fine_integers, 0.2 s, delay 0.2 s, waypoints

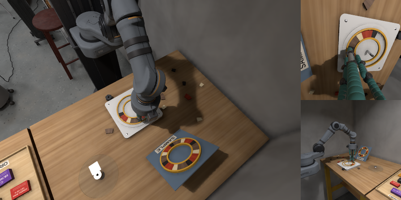R 568 -34 48, -9 -3 -99, -64 -76 9, 26. Base. Camera 785 -159 681, -37 28 -89, 57 82 2
56793,-3375,4768,28894,-10505,-1191,2625,0,0,0

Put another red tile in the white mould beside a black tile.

56820,-3330,4559,28917,-10428,-1165,2182,-3,-57,-2
